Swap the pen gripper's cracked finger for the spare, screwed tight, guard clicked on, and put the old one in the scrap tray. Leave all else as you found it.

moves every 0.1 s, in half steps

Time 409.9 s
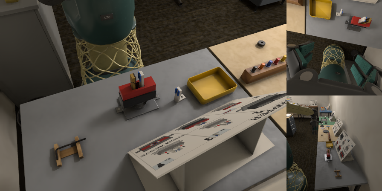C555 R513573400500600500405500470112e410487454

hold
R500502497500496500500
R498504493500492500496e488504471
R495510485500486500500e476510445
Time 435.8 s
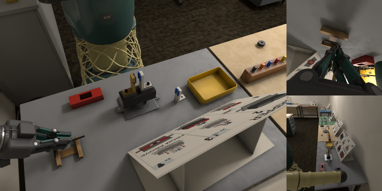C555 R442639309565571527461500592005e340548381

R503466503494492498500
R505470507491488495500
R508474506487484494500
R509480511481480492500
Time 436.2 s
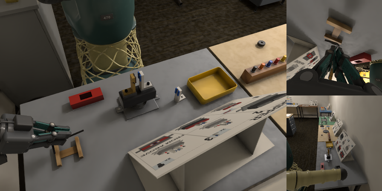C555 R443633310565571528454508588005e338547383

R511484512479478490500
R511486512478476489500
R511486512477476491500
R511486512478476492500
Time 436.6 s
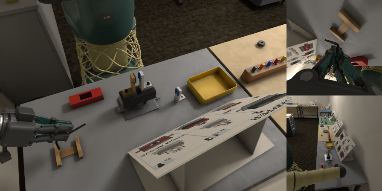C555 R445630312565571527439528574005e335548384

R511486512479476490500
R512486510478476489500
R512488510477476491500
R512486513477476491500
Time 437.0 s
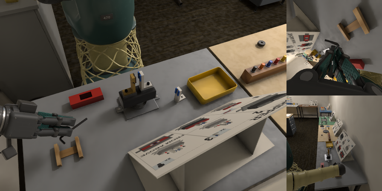C555 R447627315565571527429543556005e333550384

R512488513477474491500e486516498
R511486512479476490500
R511486509479476490500
R512486510478476489500
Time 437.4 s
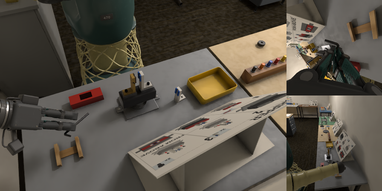C555 R450624317565571527425556534005e330553384

R512486513477476491500
R511486512477476491500
R511486512477474491500
R511488512479476490500
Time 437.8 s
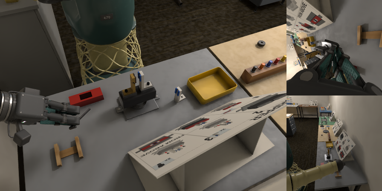C555 R452622319565571527425565512005e328555384

R512488510479476490500
R511486512477476491500
R511484512477476491500
R512486513478476489500e493516496
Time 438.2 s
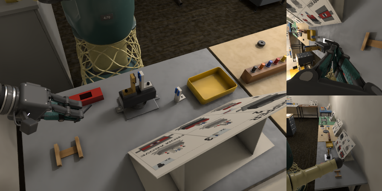C555 R454619321565571527429570487005e327557384

R515488513479476490500e494516495
R515490513478476492500e497512495
R514488514477474491500
R515488516478474489500
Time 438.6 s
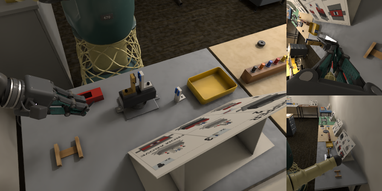C555 R457616325565571527441570460005e326559383

R515490516479476490500
R515490516479476490500
R517488517477476491500
R518488516477476491500
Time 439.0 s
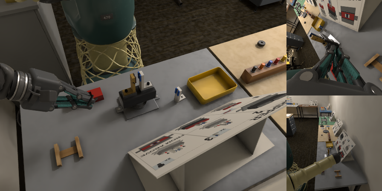C555 R461614328565571527455565439005e326561382

R518490516478476489500
R518490516478476489500
R515490516478476489500
R517490517478476492500
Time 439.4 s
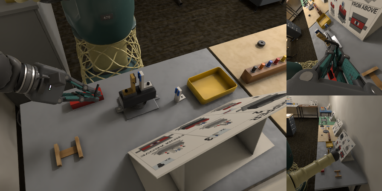C555 R464612330566570527470557424005e326563381

R518490516478476492500
R518490516477476491500
R518490516478476489500e501516493
R517490517478474489500
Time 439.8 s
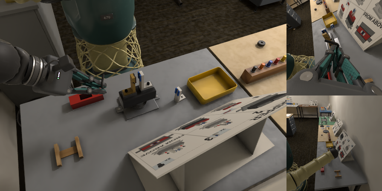C555 R468610334565571527492542410005e327564380

R515490516479474490500
R517488514478476489500
R518490516477476491500
R517492517477476491500
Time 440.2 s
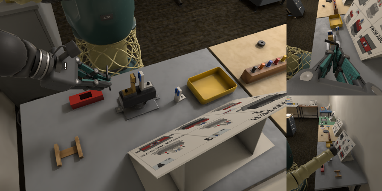C555 R472608337565571527512526404005e328566378

R518490516479476490500
R518488516479476490500
R518488516478476489500
R514492514481480492500
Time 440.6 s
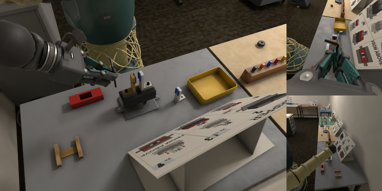C555 R475606341566570528530509405005e329567377

R511494512484482494500
R509494508488486495500
R509496505493492496500
R505496504495496496500
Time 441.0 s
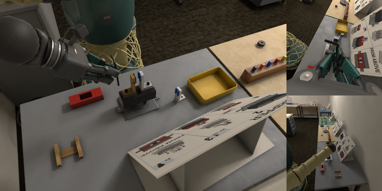C555 R477605342565570528538501408005e330568376

R503498503498498499500
hold
hold
hold
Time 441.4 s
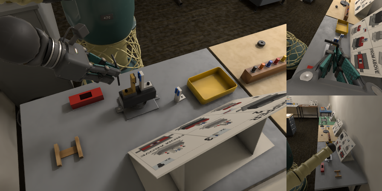C555 R477605342565570528539500408005e330568376

R503504503
R506508505499500502500
R510514506e505506494
R513516509
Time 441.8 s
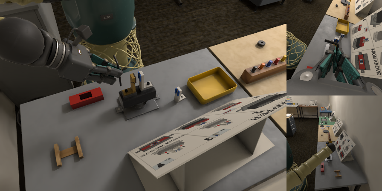C555 R478606343565571527539500408005e331568375

R515520507497500500500
R515518507
R512516508
R508514506
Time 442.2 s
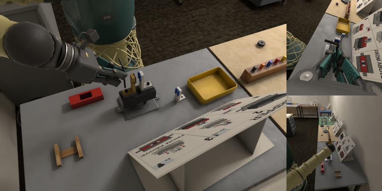C555 R481611345565571527539499408005e333569374

R503512503
R502510501
R502508501
R500506500
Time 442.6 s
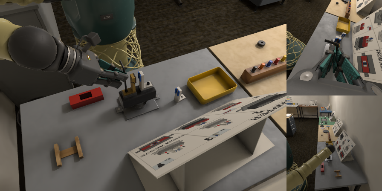C555 R482613345565571527539499408005e333569374

R500502500
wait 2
R503502500
hold
R501504498
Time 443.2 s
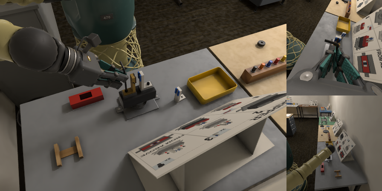C555 R482614344565571527539499408005e333570374

hold
R500502500
hold
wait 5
R500502500
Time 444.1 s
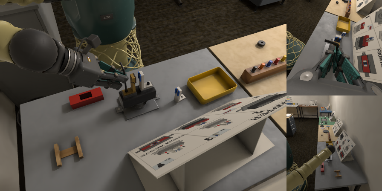C555 R482614344565571527539499408005e333570374

hold
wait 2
R500502500
R500504500
R500506500
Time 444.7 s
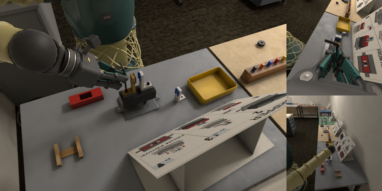C555 R482614344565571527539499408005e333570373

hold
R500502500
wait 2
R500504500500500503516
hold
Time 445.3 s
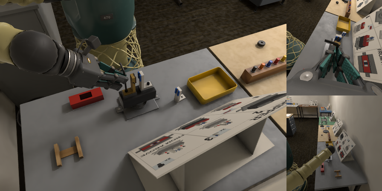C555 R482615344565571527539499408010e333570373

R502500501
hold
hold
hold
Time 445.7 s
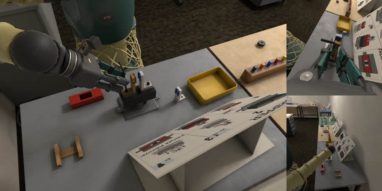C555 R482615344565572527539499408022e333570373

R500500500500500500512
hold
hold
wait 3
R500498500
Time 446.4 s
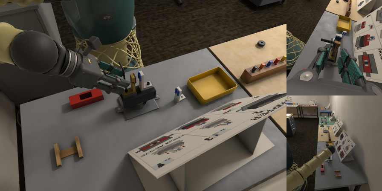C555 R482615344565571527539499408034e333570373

R497494497
R494490498
R491488498
R488486495
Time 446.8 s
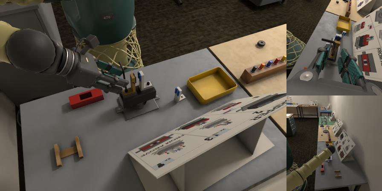C555 R480614344565571527539500408034e332570374

R487484494
R488484495500504503500
R491482498502508504500
R496482499502514507500
